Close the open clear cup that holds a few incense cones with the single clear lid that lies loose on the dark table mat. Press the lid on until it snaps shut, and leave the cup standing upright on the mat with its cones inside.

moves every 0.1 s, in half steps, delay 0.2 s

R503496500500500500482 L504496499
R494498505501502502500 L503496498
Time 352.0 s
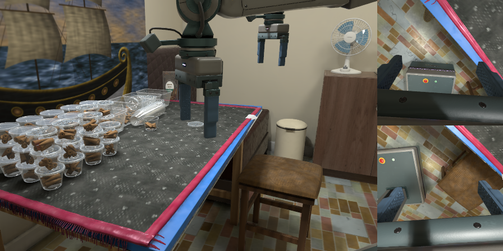C517 R572525512500600500464500593110e607431585 L506543383500600500464500593110e595471385

R480502510502506503500 L506494495
R460506523505510506500 L507490489
R440508537507514509500 L510484487
R416508552509520511500 L511480481
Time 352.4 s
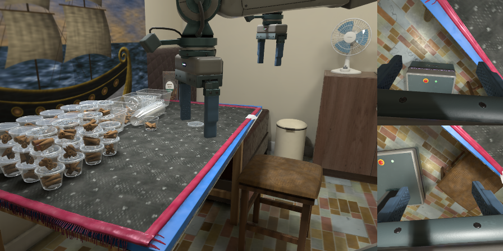C517 R569526513499600501466499594092e608433585 L506543383500600500463500593110e596472385

R398508561509524511500 L511478479
R387506570509530511500 L513474475
R385502577509532511500 L514470472
R389500581507534509500 L517470469
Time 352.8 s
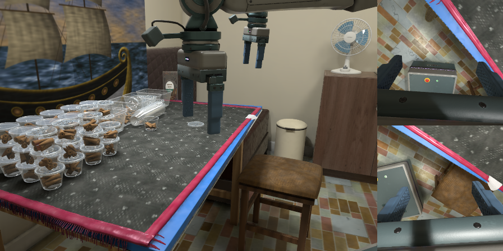C517 R555527522494600506477493597092e608435585 L507540380500600500464500593110e597474385

R391498582505536509500 L517472469
R395500579502538506500 L517472469
R399500579498542504500 L515472471
R401504574494544499500 L514472472
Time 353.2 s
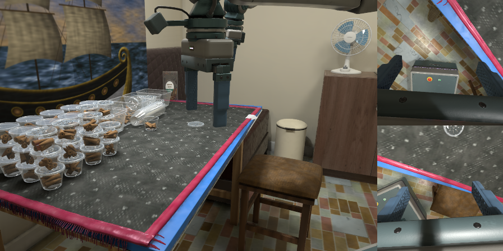C517 R533528537491599511500489599092e608446582 L509535374500600500464500593110e600478384

R404508569490544497500 L514472472
R415514553486540495500 L513474475
R431516538485536494500 L510476477
R452514522485528494500 L508480481
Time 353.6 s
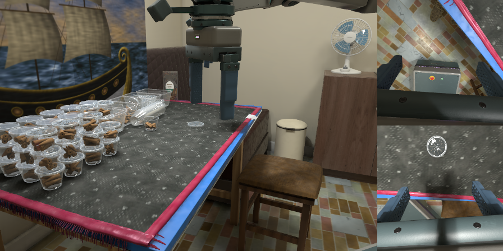C517 R518529548495599509523493597092e605457577 L511531370500600500464500593110e601479383

R473508511488518494500 L506486485
R488502504493510498500 L507490489
R497498500
hold
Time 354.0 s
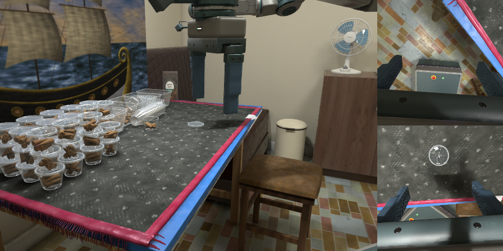C517 R509532552500600500538500593092e599467568 L512528367500600500464500593110e602480381

hold
hold
hold
hold
R504494499
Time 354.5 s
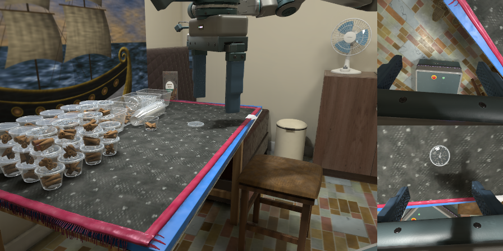C517 R509532552500600500539500592092e599467568 L512528367500600500463500593110e602480381

R504492499 L504494499
R506492501
hold
R504496499 L504498499
hold
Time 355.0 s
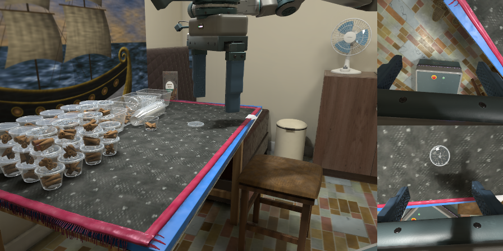C517 R509531553499600500539500592092e599466568 L512527367500600500463500593110e602480382

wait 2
R504500499 L503502498
R504510499e495520494 L504510499e496512498
R504524499e495534494 L504524499e497526500
R502538499e495550494 L503538500e497540500
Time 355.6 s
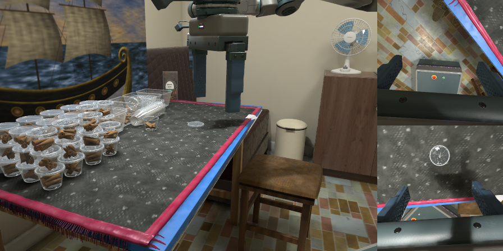C517 R509532552499600500539500592092e599466568 L512528367500600500464500593110e602480382

R502548499e497558492 L502550499e496546498
R502560499e497566490 L502562499e498550497
R503560500e497566490 L503562498e498552497
R503554500e497562492 L503556498e499550498
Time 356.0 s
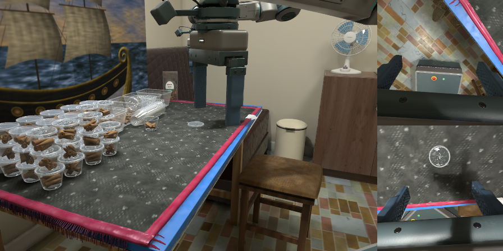C517 R509538552500600500539500592092e599473568 L513534367500600500464500593110e602486382

R503548500e496558495 L502550499e497548500
R504548499e496558495 L503548500e497548500
R504546499e496558495 L503546500e497548500
R503548498e496558495 L503548500e497548500
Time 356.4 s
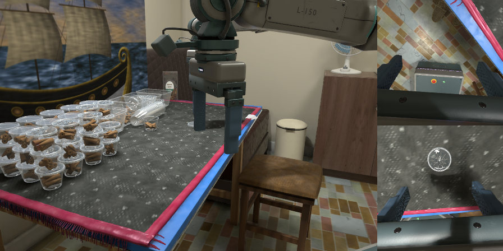C517 R509549553500600500539500592092e599485568 L513546367500600500463500593110e602498381

R502548499e495558494 L502550499e496548498
R502548499e496558495 L503550498e496550498
R503550500e495560494 L503552498e498550497
R503546500e496556495 L503548498e497550500
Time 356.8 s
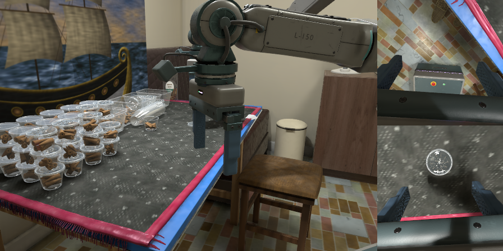C517 R509558552500600500539500592092e599494568 L513555367500600500464500593110e602507381

R504550499e496558495 L503550500e497550500
R504550499e496560495 L503550500e497550500
R503550498e496560495 L503550500e497550500
R502548499e496558495 L502550499e497550500
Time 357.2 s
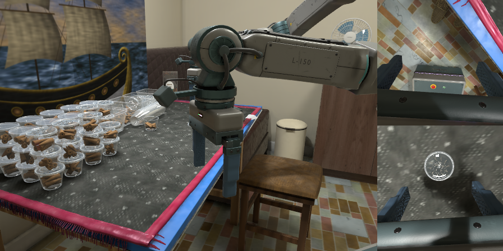C517 R509567553500600500539500592092e599503568 L513564367500600500463500593110e602516381

R502548499e496558495 L502550499e496550498
R503546500e496556495 L502546499e497550500
R503538500e496550501 L503538498e497548500
R503524500e496538501 L503526498e497536500
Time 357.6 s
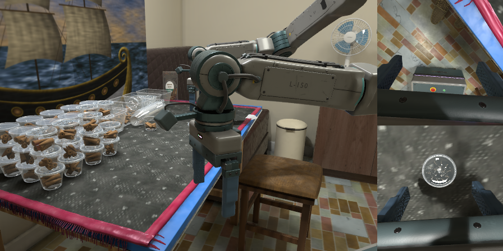C517 R509577552500600500539500592092e599512568 L513573367500600500464500593110e602525381

hold
L503502500
hold
hold
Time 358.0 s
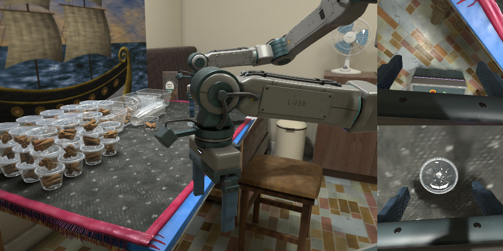C517 R509581553500600500539500592092e599516568 L513577367500600500463500593110e602530381

hold
R502500499
R502500499500500500494
R502510499
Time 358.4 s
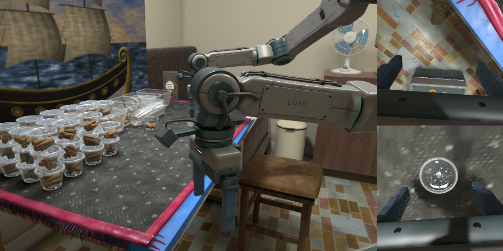C517 R509581553499600500539500592092e599516569 L513577367500600500464500593110e602530382

R502522499
R502538499500500500504
R500544500
R502542499502500499500
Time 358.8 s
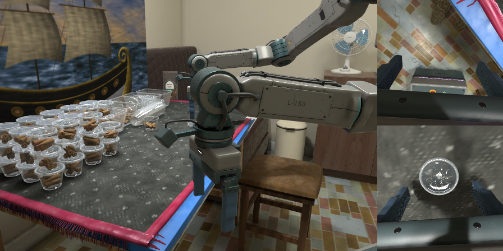C517 R509583552500600500539500592092e599518567 L513577367500600500464500593110e602530382

R500532500502500499500
R502522499
R500512500
hold
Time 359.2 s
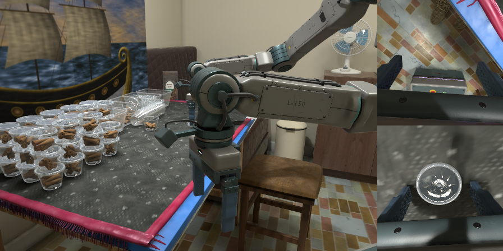C517 R509591553501600500539500592086e598524563 L513577367500600500464500593110e602530382

hold
hold
R503500500500500500494
hold
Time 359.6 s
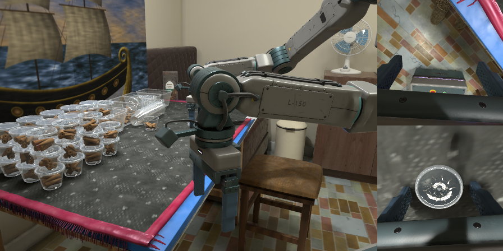C517 R509592553500600500538500592086e598524562 L513577367500600500464500593110e602530382

hold
hold
R503500500500500500494
R503498500500500500494
R502498499500500500494
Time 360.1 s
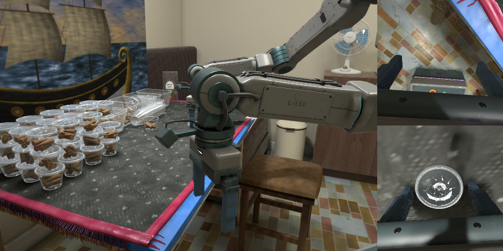C517 R509592553500600500538500592077e598524562 L513577367500600500463500593110e602530382

R502498499500500500494
hold
R502498499500500500494
hold
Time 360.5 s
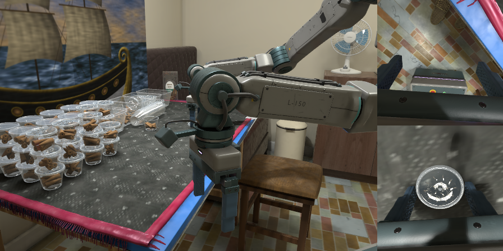C517 R509592553500600500538500592071e598524562 L513577367500600500464500593110e602530382

hold
R502484499
R499468498
R488442494
R474424490
R448410479
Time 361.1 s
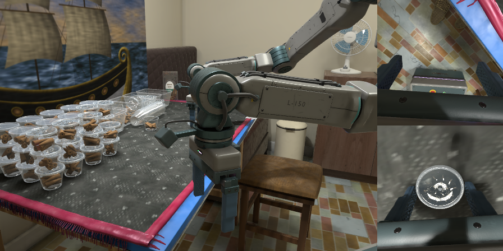C517 R508590552500600500538500592071e598522563 L513577367500600500463500593110e602530382

R427412471
R406426464
R394442458
R386460454
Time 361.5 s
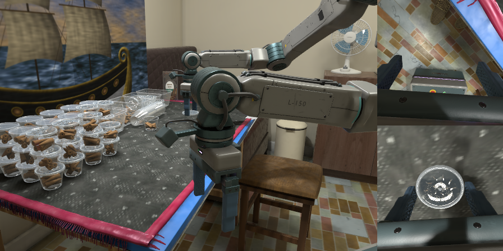C517 R499576549500600499538500592071e587522557 L513577367500600500463500593110e602530382

R382474452
R388488453
R397500456
R419512464
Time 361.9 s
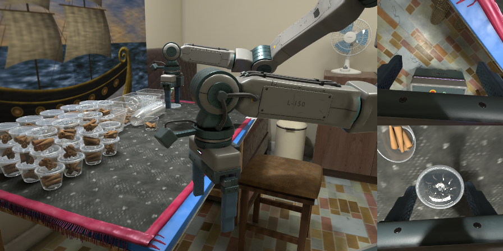C517 R479570542501600499539501592071e567522537 L513577367500600500464500593110e602530382

R441520473
R465522484
R484520492
hold
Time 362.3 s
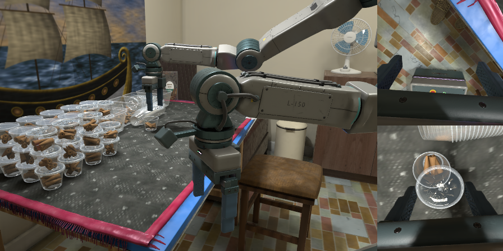C517 R466572536501600499538500592071e556517525 L512578367500600500463500593110e602531382

hold
hold
hold
R500510500
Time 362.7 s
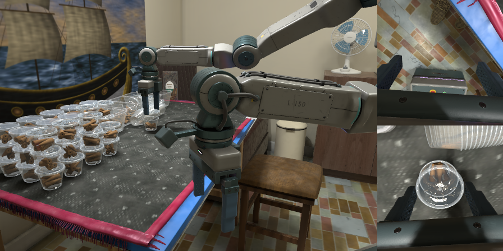C517 R464574536500600500538500592071e553515522 L513577367500600500463500593110e602531382

R497522500501500502500
R499528498
R500524497
R503516498
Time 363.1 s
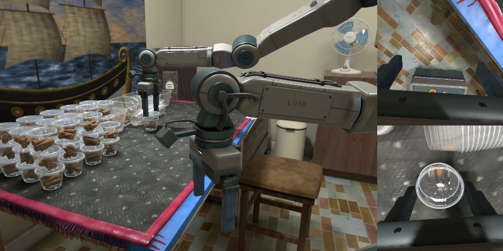C517 R463577536500600500538500592071e552514521 L513577367500600500463500593110e602530382

R503510498
R504508499
R504510499
R504512499
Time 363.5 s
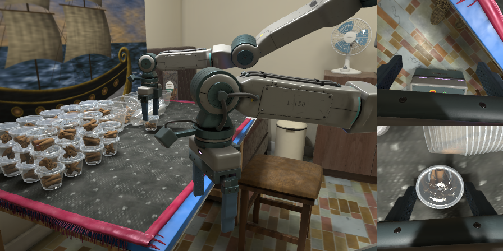C517 R463581536500600500538500592071e552513519 L513577367500600500464500593110e602530382

R503514498
R503514498
hold
R504506499
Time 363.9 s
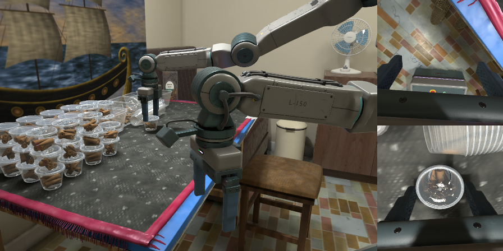C517 R463581535499600501538500592071e551512519 L513577367500600500464500593110e602530382

R504500499
R504498499
hold
hold
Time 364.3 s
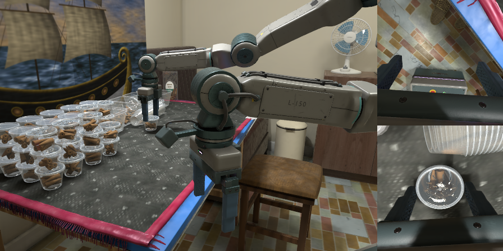C517 R463581536500600500538500592071e551513519 L513578367500600500463500593110e602530382

hold
R504498499500502500517
hold
hold
